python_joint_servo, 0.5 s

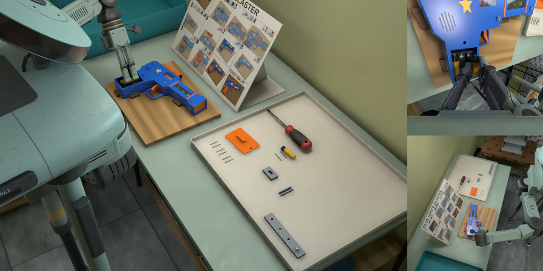R joints -102 104 91 85 47 104 22, 503 359 82, -8 -52 -85, -13 -84 53, 13. Torso joints 555. Base. Camera -41 -734 1004, 43 56 -71, 78 -62 -3
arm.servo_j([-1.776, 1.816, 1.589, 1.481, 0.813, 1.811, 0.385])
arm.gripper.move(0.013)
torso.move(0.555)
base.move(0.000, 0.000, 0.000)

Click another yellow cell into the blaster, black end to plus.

arm.servo_j([-1.772, 1.794, 1.606, 1.481, 0.836, 1.794, 0.393])
arm.gripper.move(0.000)
